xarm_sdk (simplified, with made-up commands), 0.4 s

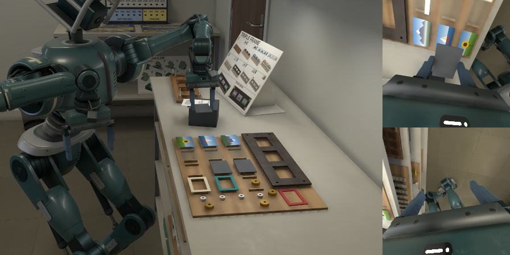R 320 -273 939, 0 0 -100, -44 -90 0, 110. L 393 216 937, 5 0 -100, -77 -64 -4, 56. Base. Camera 1156 -1135 1513, -47 79 -39, 85 52 3
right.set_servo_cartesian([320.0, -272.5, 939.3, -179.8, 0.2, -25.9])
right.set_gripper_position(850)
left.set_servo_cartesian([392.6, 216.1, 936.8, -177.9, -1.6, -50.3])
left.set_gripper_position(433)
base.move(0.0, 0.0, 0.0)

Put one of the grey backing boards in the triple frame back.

right.set_servo_cartesian([320.0, -272.5, 939.3, -179.9, 0.2, -25.9])
left.set_servo_cartesian([348.7, 313.8, 933.9, -177.1, -1.5, -50.5])
left.set_gripper_position(363)
base.move(-0.3, 0.0, 0.0)
